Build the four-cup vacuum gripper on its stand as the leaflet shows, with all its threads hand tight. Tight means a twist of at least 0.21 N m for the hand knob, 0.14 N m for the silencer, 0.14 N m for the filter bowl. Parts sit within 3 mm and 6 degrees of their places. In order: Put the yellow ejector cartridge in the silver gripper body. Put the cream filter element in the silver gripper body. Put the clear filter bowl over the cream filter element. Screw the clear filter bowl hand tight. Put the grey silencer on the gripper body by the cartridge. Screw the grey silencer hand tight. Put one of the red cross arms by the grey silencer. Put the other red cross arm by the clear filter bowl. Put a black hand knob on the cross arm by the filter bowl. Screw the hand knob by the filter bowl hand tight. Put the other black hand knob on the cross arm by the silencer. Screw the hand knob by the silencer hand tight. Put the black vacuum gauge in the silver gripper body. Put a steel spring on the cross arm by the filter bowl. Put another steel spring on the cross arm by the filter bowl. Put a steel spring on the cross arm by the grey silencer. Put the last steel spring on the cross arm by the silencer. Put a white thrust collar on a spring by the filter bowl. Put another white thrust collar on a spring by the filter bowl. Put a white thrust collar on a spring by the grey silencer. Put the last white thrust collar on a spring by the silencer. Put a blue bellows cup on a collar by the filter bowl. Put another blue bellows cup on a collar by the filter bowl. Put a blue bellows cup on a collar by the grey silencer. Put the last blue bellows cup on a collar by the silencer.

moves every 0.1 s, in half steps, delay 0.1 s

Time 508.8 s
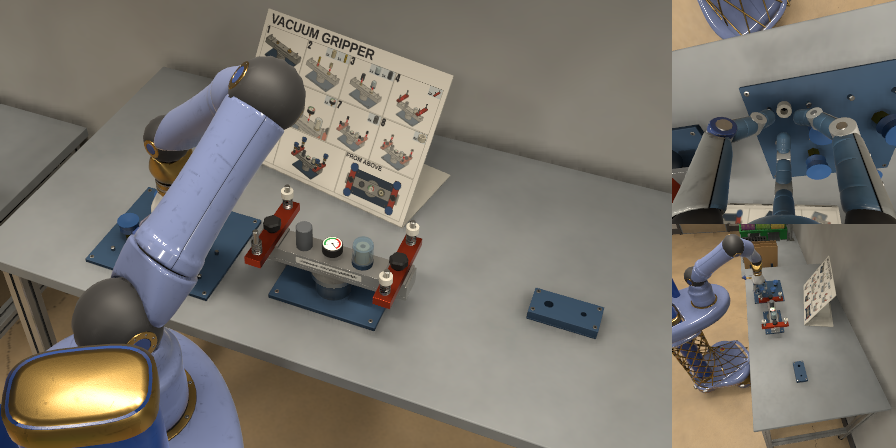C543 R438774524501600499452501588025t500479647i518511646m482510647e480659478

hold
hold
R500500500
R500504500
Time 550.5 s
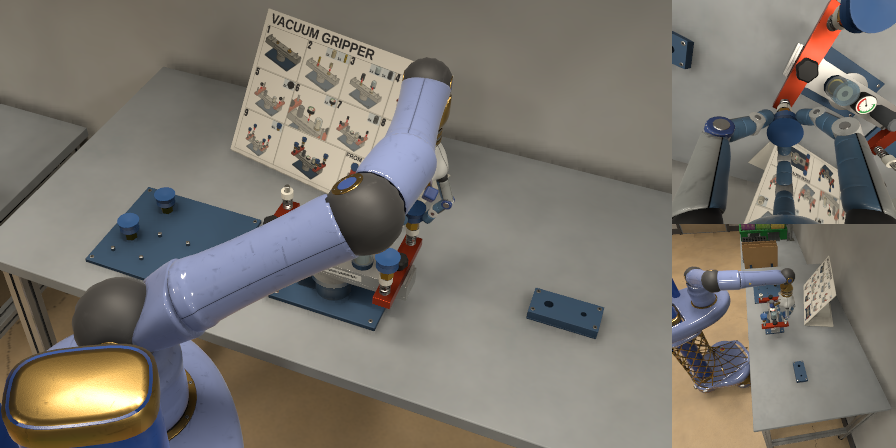C543 R535743519500600500408500539030t500478646i520512646m480512647e510674440

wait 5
Rt500510495i483492492
Rt500505498i492496497m509496497
Rt500499500i500500501m500500501
Ri501500500m499501500
R499500498t500499500i501501500m499501500
Rt500498500i501501499m499501499
Rt500497500i503502499m498501499
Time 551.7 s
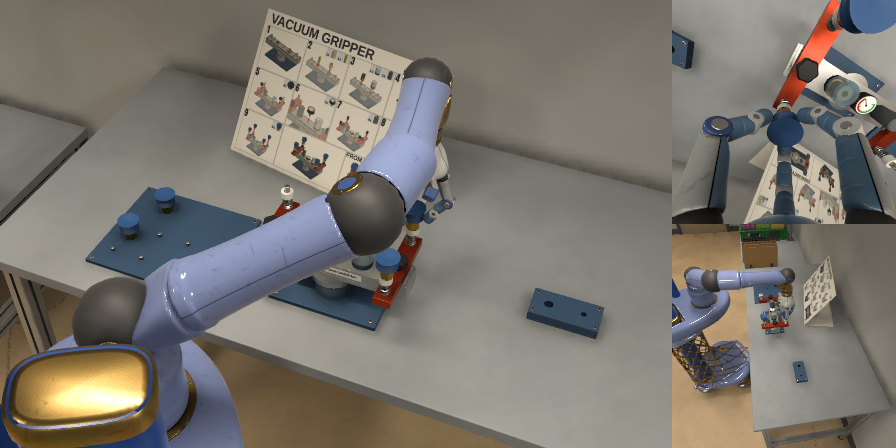C543 R535742518500600501408500539034t500476646i522514647m478513647e510673440

Rt500491500i507504500m493504499
Ri506503500m493504499
Rm495503500
Rm498501500
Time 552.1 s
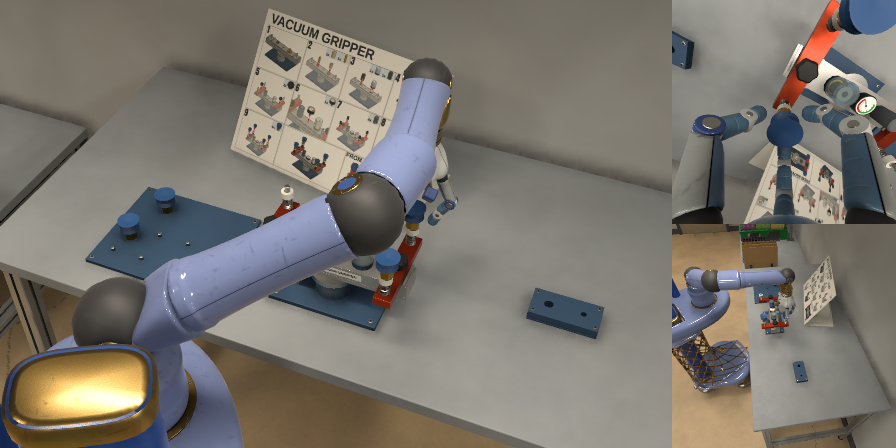C543 R535742518500600500408500539048t500468646i528517647m472517646e510673440

R500494500i501500500
R500486500
R500474500
R500462500
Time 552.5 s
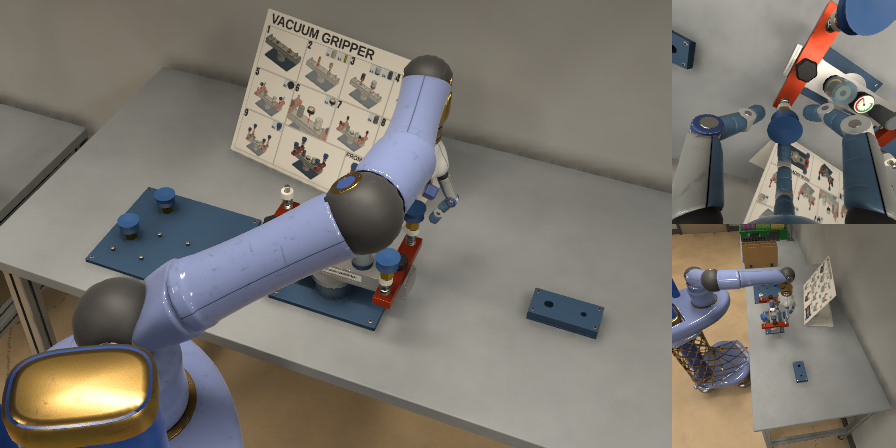C543 R535741518500600500408500539050t500467646i529517647m471517646e510673440

R500468500
R500484500
hold
hold
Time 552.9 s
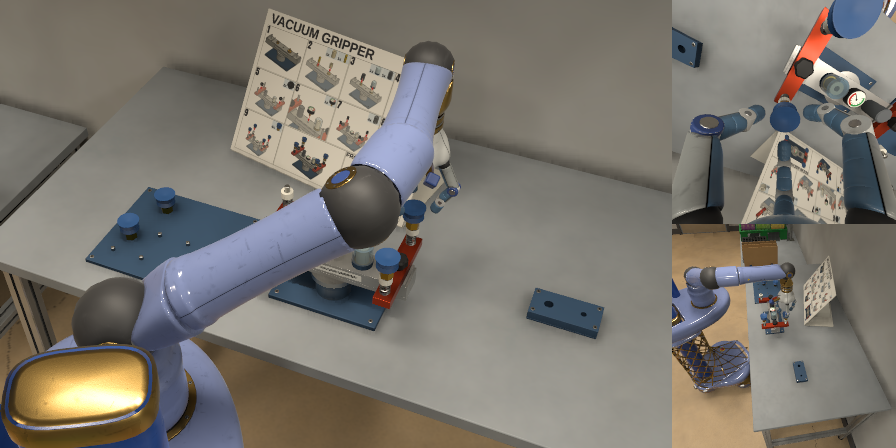C543 R535735518500600501408500539050t500467646i529517647m471517646e509671440

R498500501
R492496502
R483490507
R462490518
R441494526
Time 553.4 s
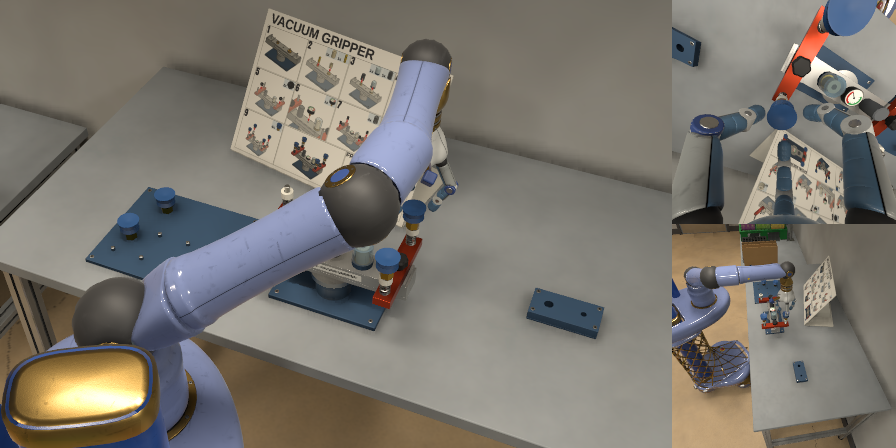C543 R533735519500600500408500539050t500467646i529517647m471517646e508670440

R422500534
R413502537
R409502538
R405500539
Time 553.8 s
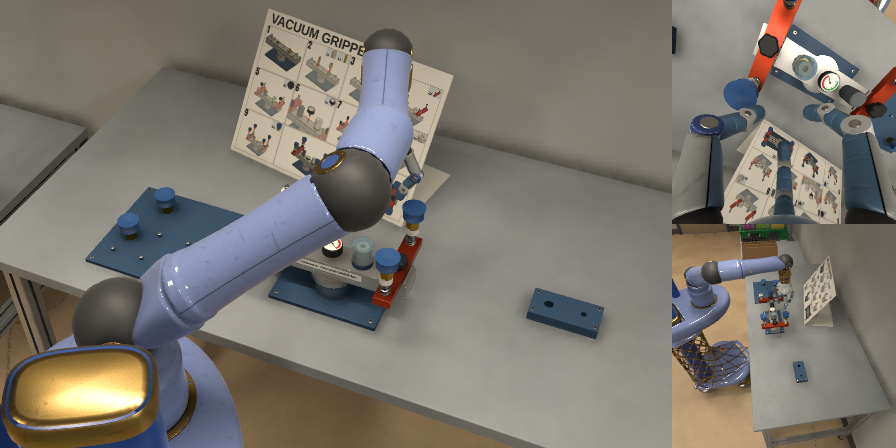C543 R518734526501600500408501539050t500467646i529517647m471517646e506667444

R407500539
R409500538
R407502539
R407500539
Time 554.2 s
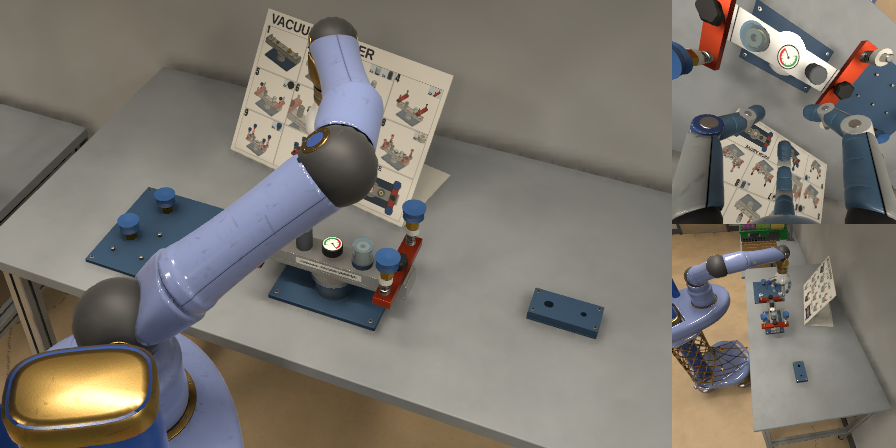C543 R498734534501600500408501539050t500467646i529517647m471517646e502664452

R408500540
R408500540
R408500540
R407502539t500499500
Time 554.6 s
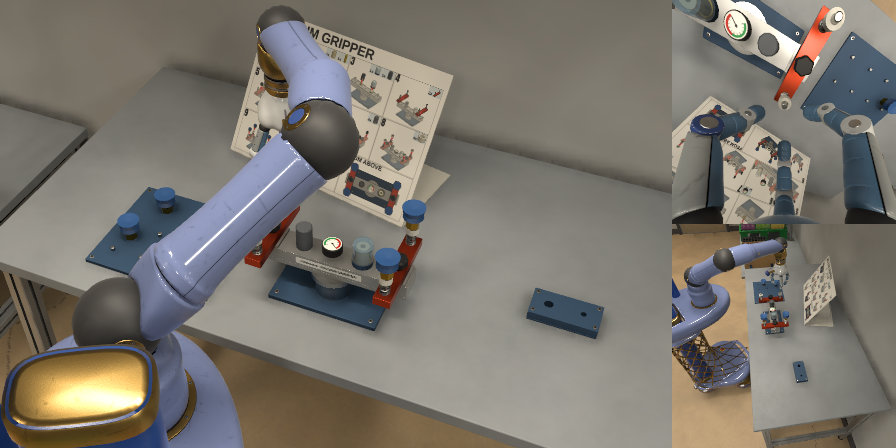C543 R479735542501600500408501539050t500467646i529517647m471517646e496662462

R407508539
R407514539
R409520538
R412526535
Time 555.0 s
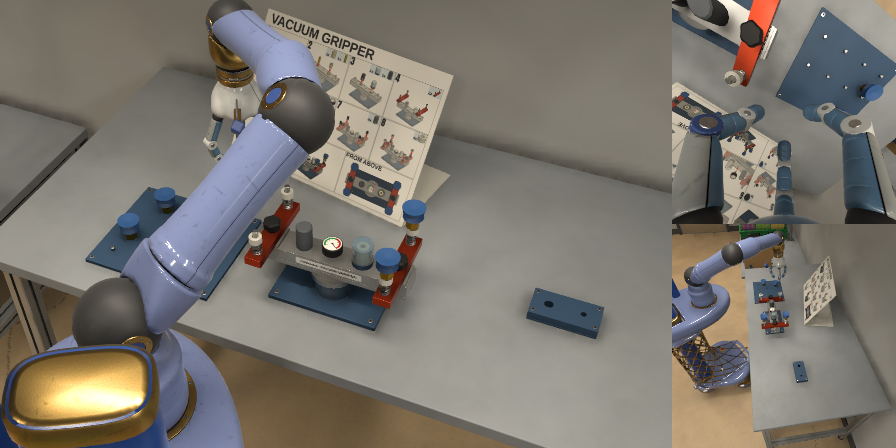C543 R459736550501600500408501539051t500466646i529517647m471517646e488663474

R414536534
R417544536
R418548533
R419554531
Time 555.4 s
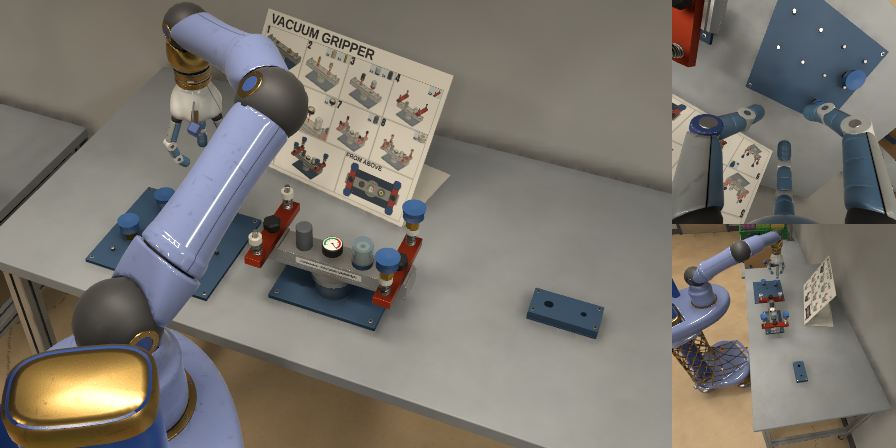C543 R441744558501600500408501539051t500466646i529517647m471517646e480667487

R425560529
R435566526
R457568517
R478568509
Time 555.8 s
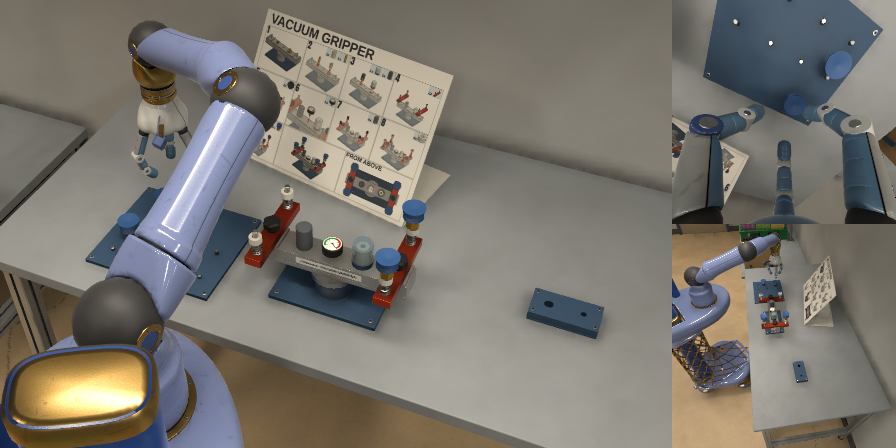C543 R425757564501600500408501539051t500466646i529517647m471517646e470676498

R493554504
R499534502
R500514500
hold
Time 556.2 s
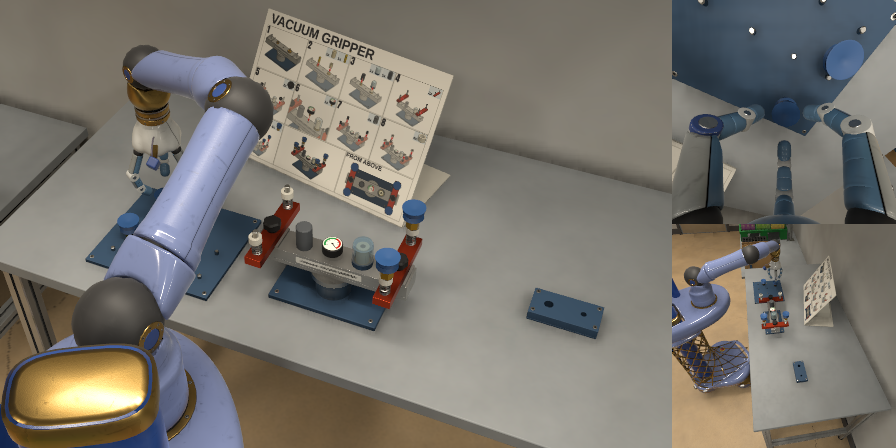C543 R422768566501600500408501539051t500466646i529517647m471517646e468682502

hold
hold
R500500500
R500502500
R498506501
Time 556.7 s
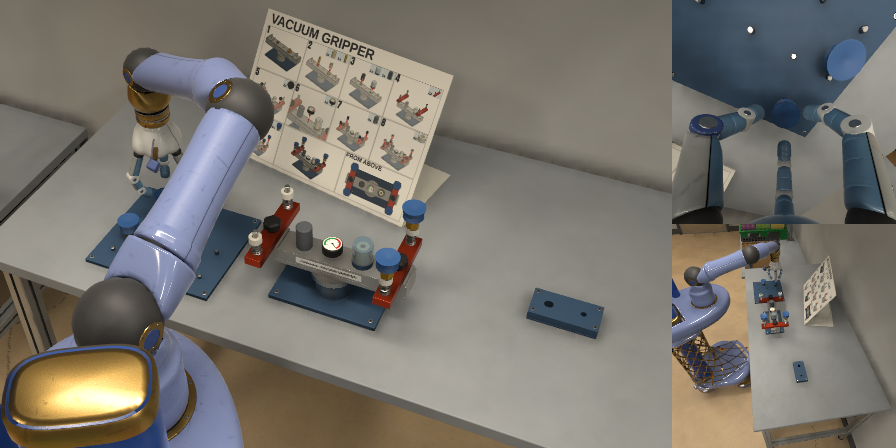C543 R422768566500600500408500539051t500466646i529517647m471517646e468682501

R498508501
R498510501i499499500
R500512500t500503500i495497499m505497499
R500512500t500499500i500499500m499500500
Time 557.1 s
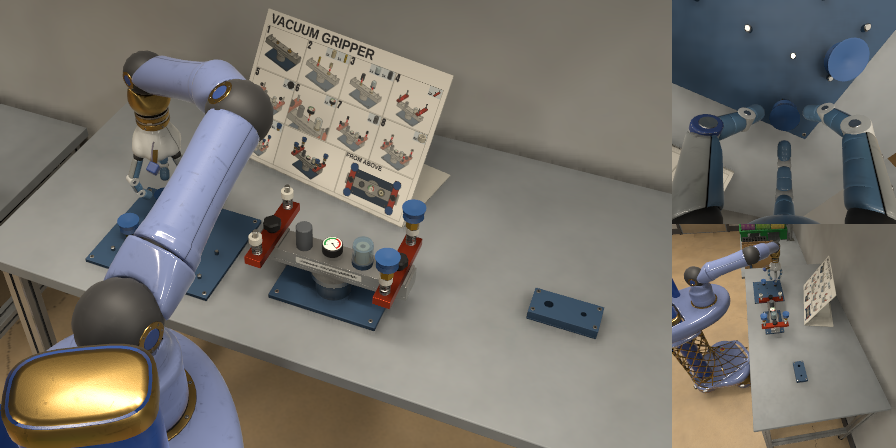C543 R421770566500600500408500539050t500466646i528516647m471517646e468683502

R499512498t500500501i501501500m500500501
R498512499
R498510501i501501500
R500510500
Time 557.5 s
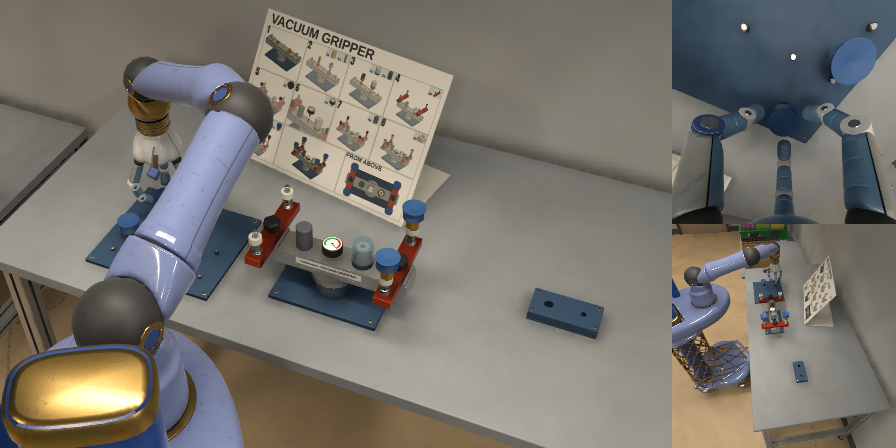C543 R421773566500600500408500539050t500467647i528516646m471517647e468684503

R500512500
R500512500
R498510501
R498510501
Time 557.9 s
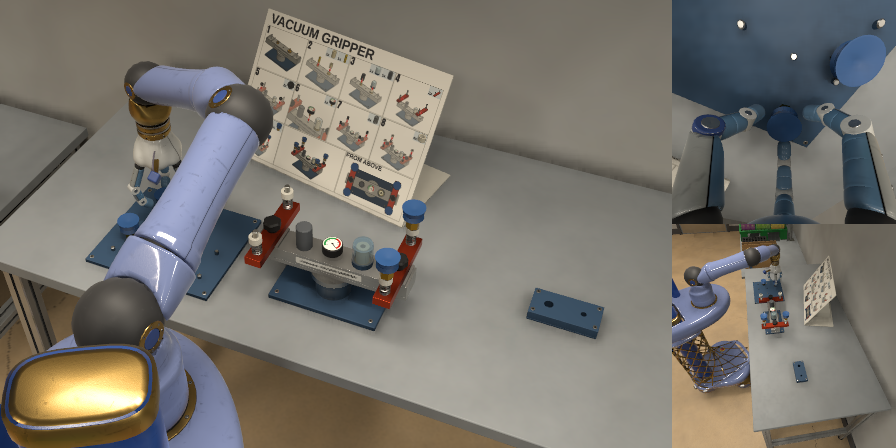C543 R421775566500600500408500539050t500467647i528517646m471517647e468685503

R500508500
R502506499
hold
hold
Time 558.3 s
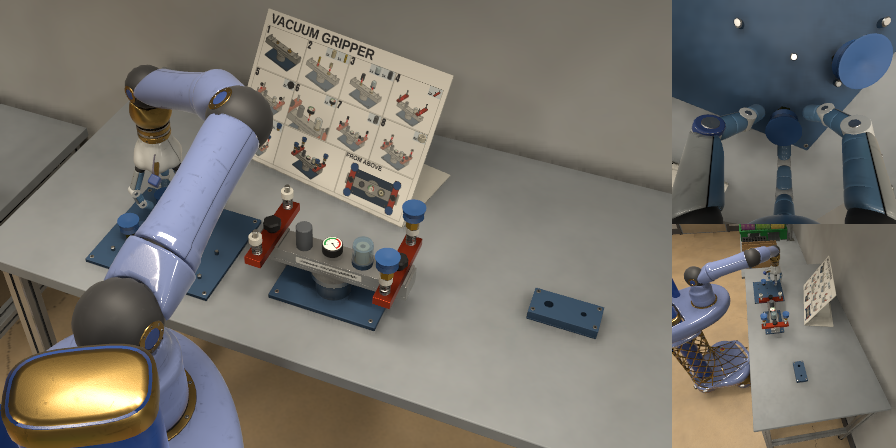C543 R421777566500600500408500539050t500467647i528517646m471517647e468686503

R500500500t500502499m502499499
Rt500506499i496498500m505497499
Rt500506500
Ri496498500m504497500
Rt500504500i496498500m504498500
Rt500505500i496498500m504498500
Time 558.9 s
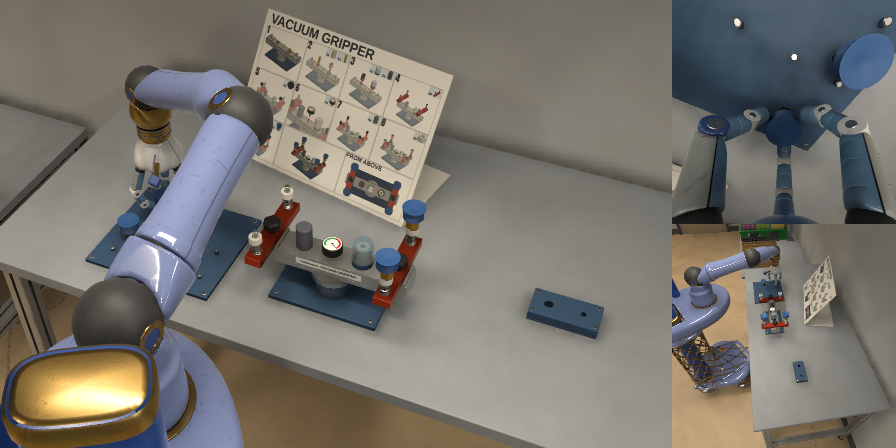C543 R421777566500600500408500539040t500472647i525515646m476514646e468686503

Rt500505500i496497500m504498500
Rt500505500i496497500m504498500
Rt500501500i499499500m501499500
Rt500506497i493496497m507496497
Rt500511495i487492494m513492494
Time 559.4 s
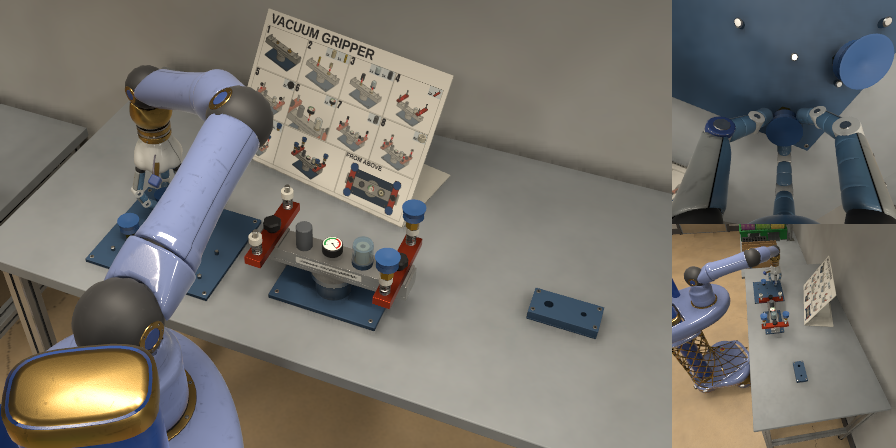C543 R421777566500600500408500539033t500476647i522513647m479513647e468686503

Rt500514494i484491492m516490492
Rm516490492
hold
hold
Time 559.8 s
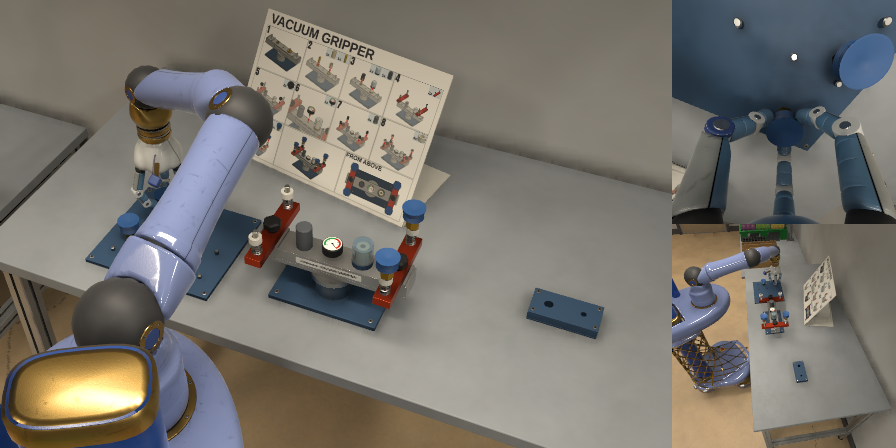C543 R421777566500600500408500539030t500478646i520512646m480512646e468687503

R500492500
R500484500
R500470500
R499456498
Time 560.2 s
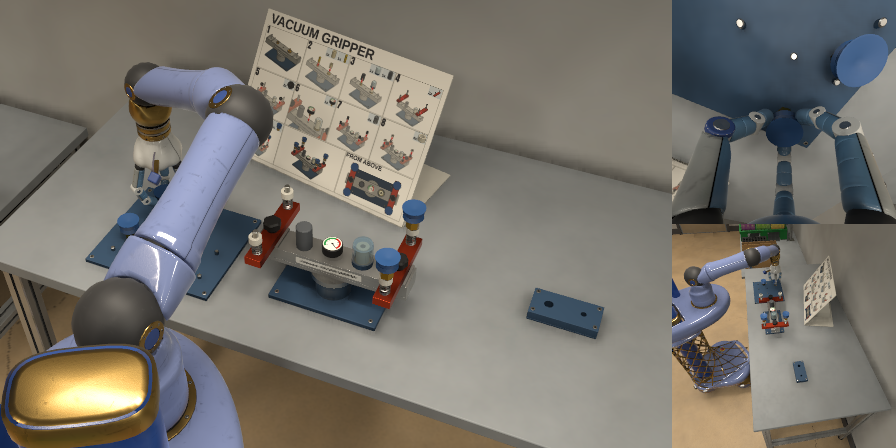C543 R421775566500600501408500539030t500478646i520512646m480512646e468686503

R501436496
R508422493
R522414491
R538416486
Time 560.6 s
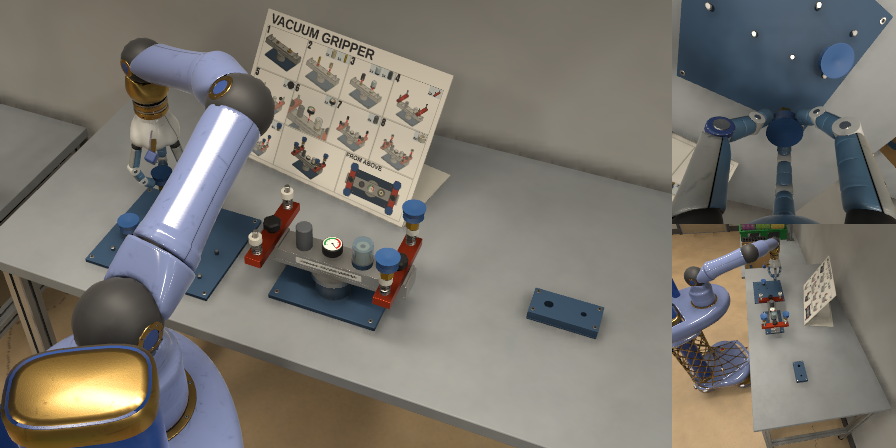C543 R422761565500600501408500539030t500478646i520512646m480512646e469679500

R551420481
R561426475
R571434472
R575442471
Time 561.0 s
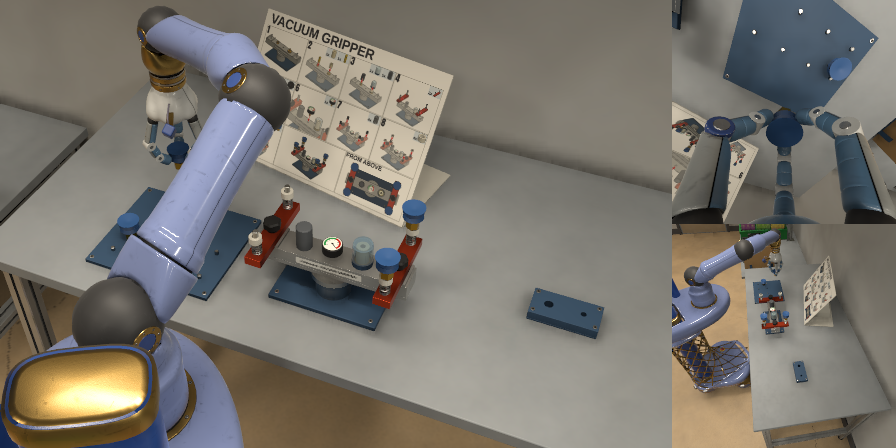C543 R433745561500600501408500539030t500478646i520512646m480512646e475670492

R580452467
R581460465
R586472466
R590480465
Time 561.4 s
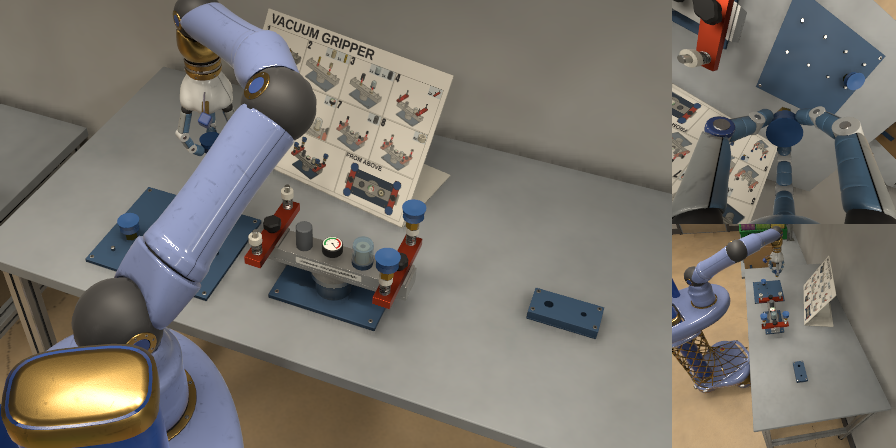C543 R450735554500600501408500539030t500478646i520512646m480512646e484663480

R591490464
R589496463
R583500464
R574502469
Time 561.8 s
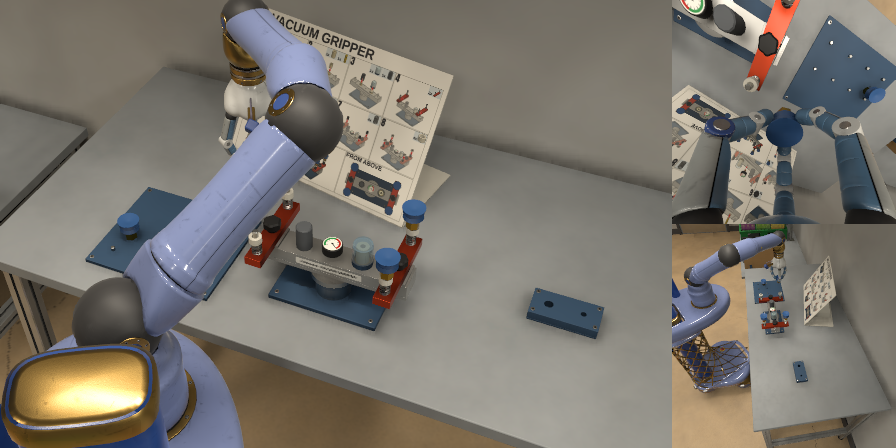C543 R469733546500600501408500539030t500478646i520512646m480512646e492662468

R561510473
R544516480
R524516489
R507514496
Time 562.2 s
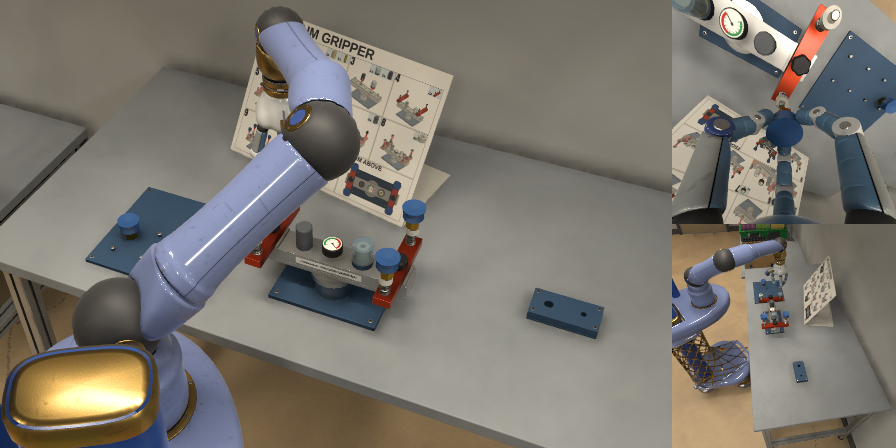C543 R481735541500600501408500539030t500478646i520512646m480512646e497663460

R500510500
hold
hold
R500498500
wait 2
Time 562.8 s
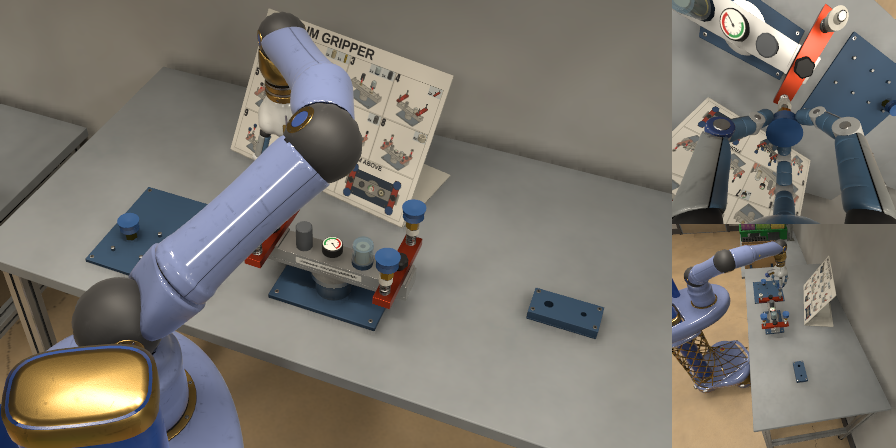C543 R481737541500600500408500539030t500478646i520512646m480512646e498663460

R501502502
R502504501
R502504501
R500504500
R500504500
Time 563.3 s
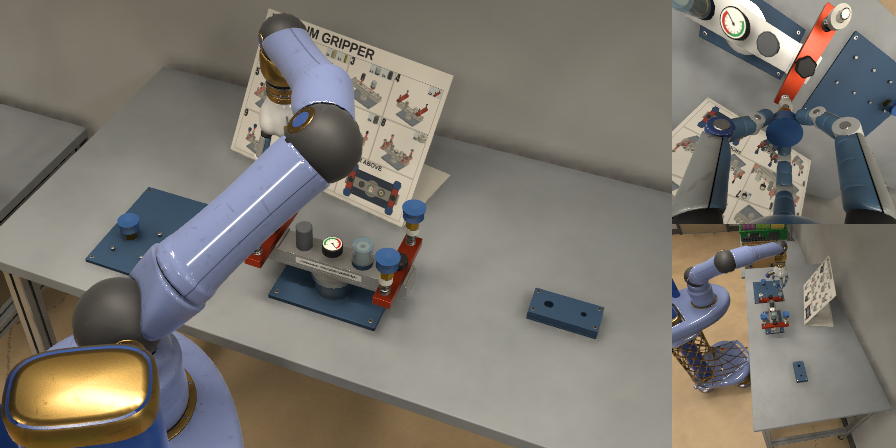C543 R482738541500600500408500539030t500478646i520512646m480512646e498664461

R500504500
R500506500
hold
R499504498
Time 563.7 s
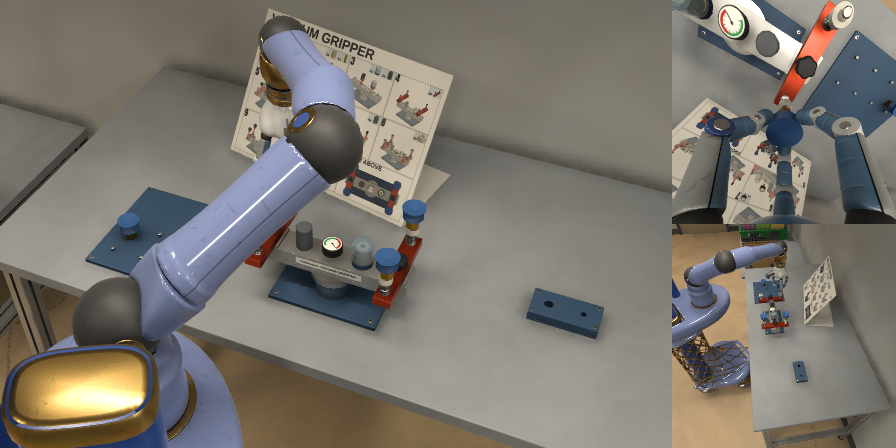C543 R482739541500600500408500539030t500478646i520512646m480512646e498664461

R499506498
R500506500
R500506500
R500504500
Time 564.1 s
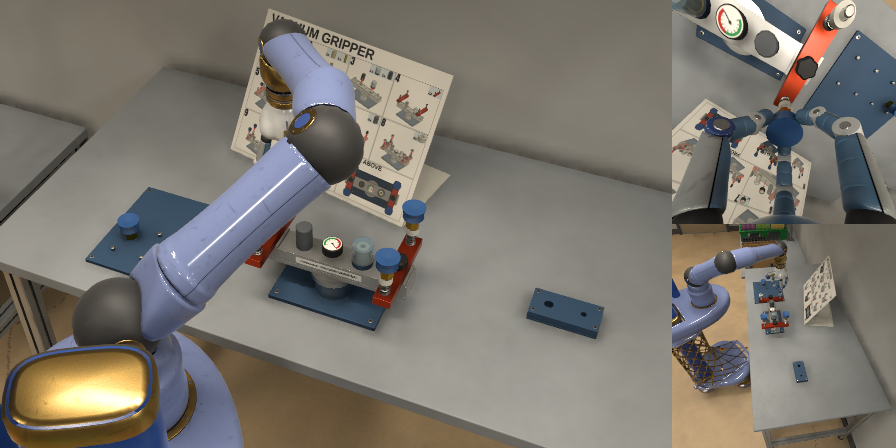C543 R482740541500600500408500539030t500478646i520512646m480512646e498665461

R500506500
R500506500i485492493m515489492
R500504500
R499504498
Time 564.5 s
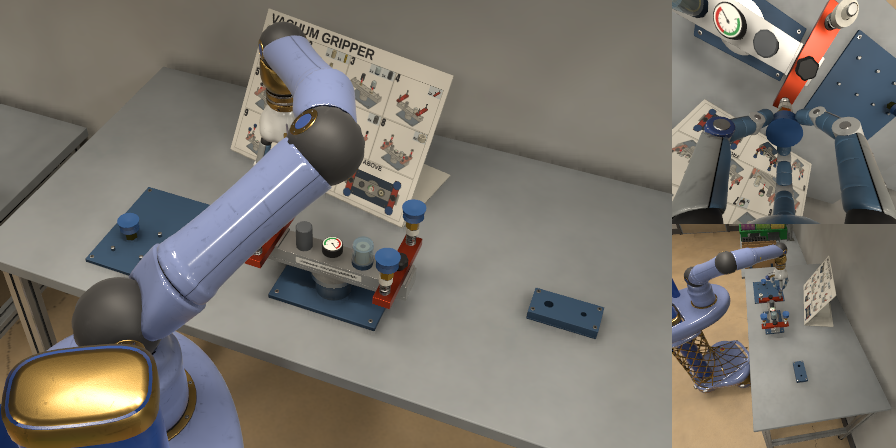C543 R481742541500600500408500539030t500478646i520512646m480512646e498665461

R500504500
R500504500
R500504500
R500504500
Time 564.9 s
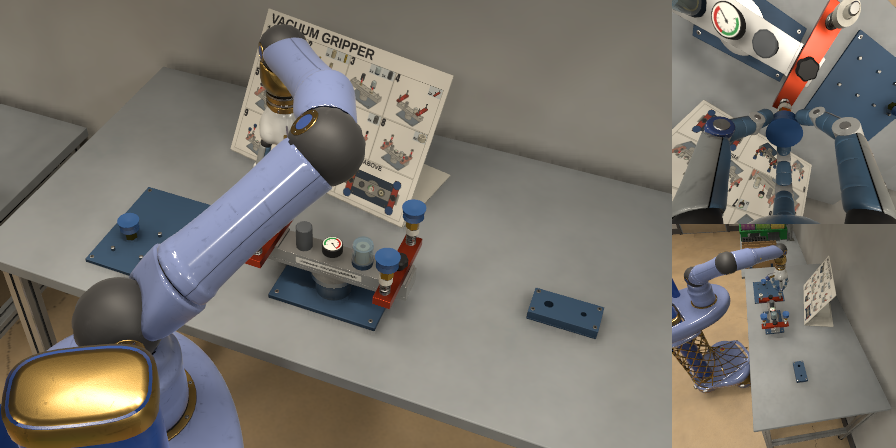C543 R481742541500600500408500539030t500478646i520512646m480511646e499665461

R502504501
hold
R502506501
hold
R502506501
R501500502
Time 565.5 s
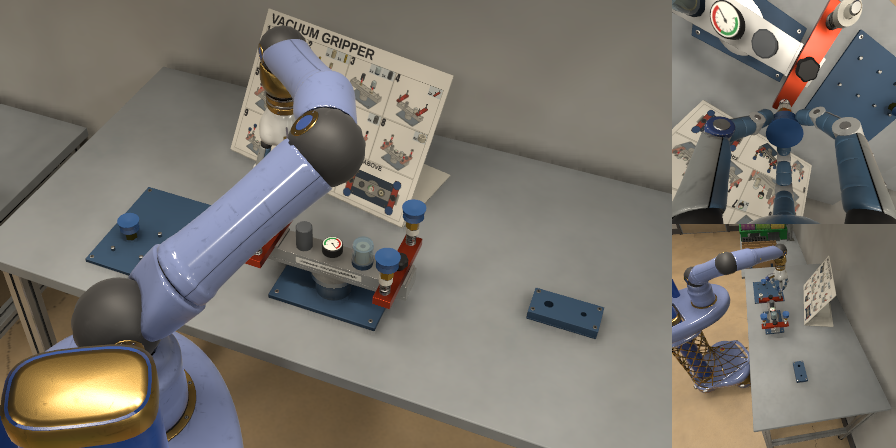C543 R481743541500600501408500539029t500478646i520512646m480511646e499666461

Ri486491493m516491492
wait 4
R502500501
hold
R502498501
hold
R501496502
hold
R500496500
R502494499
hold
R500500500
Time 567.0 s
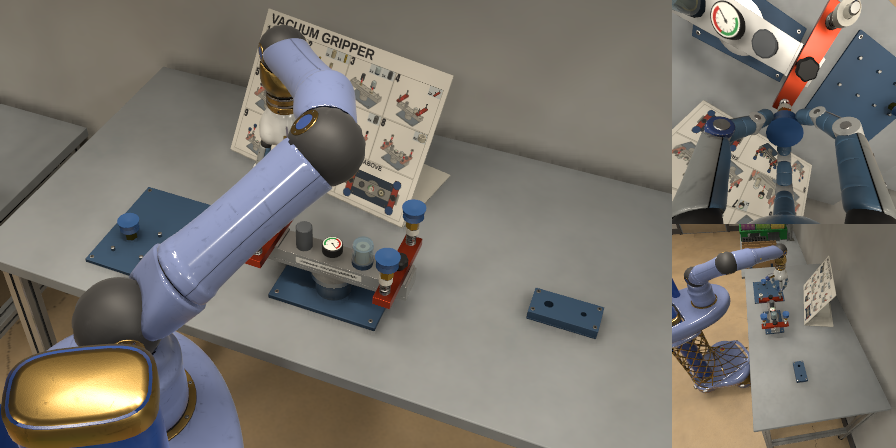C543 R481743541500600500408500539030t500478646i520512646m480512646e499665461

hold
R500498500
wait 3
Rt500510496i488493495m513492494
Rt500504499i495497498m505497498
Rt500499500i501500500m499500500
Rt500499500i501501500m499501500
Rt500498500i501501500m499501500
Rt500498500i502501500m499501500
Rt500494500i504502500m496502500
Rt500492500i507504500m493503500
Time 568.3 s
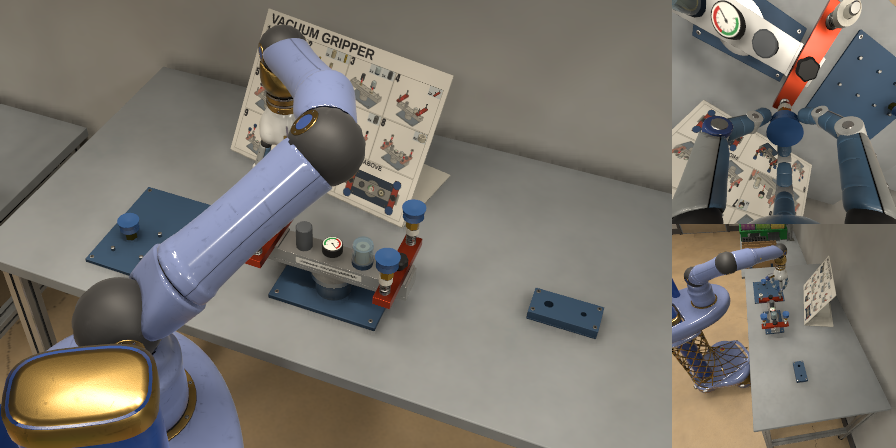C543 R481743541500600500408500539036t500475647i523514646m478514646e499665461

Ri505503500m494503500
Rt500496500
hold
Ri501500500
hold
R500496500
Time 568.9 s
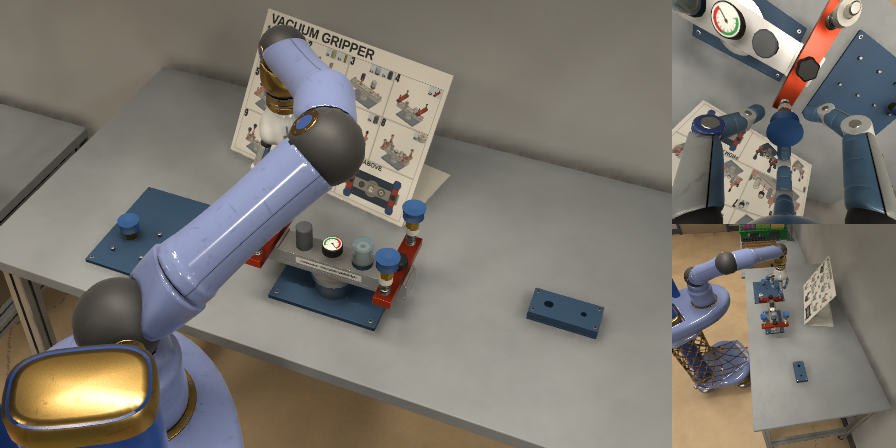C543 R481743541500600500408500539050t500467647i528517646m471517647e499665461

R502490499
R502484499
R500480500
R498474501
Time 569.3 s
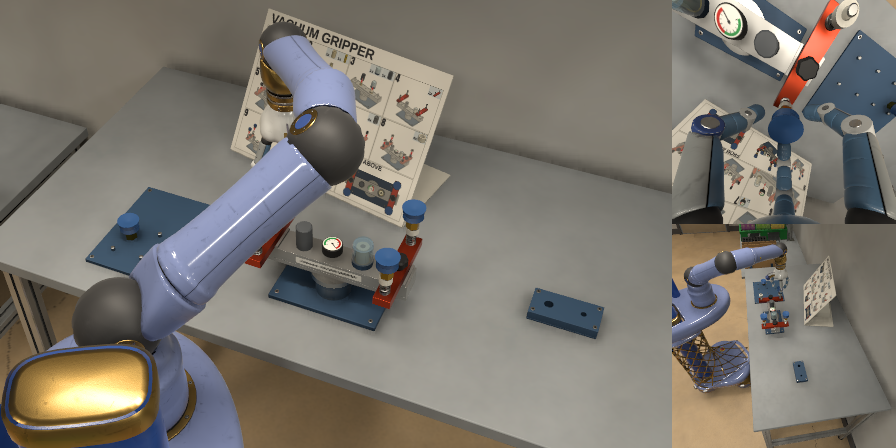C543 R482741541500600501408500539050t500467647i529517646m471517647e498665461

R498472501
R500480500
hold
hold
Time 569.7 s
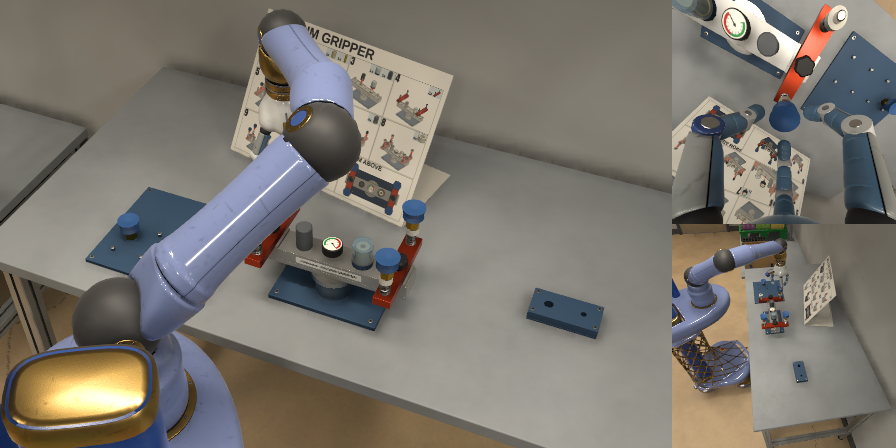C543 R481736541500600501408500539050t500467647i529517646m471517647e497663460

hold
R494494502
R484488503
R461490503
R439496504
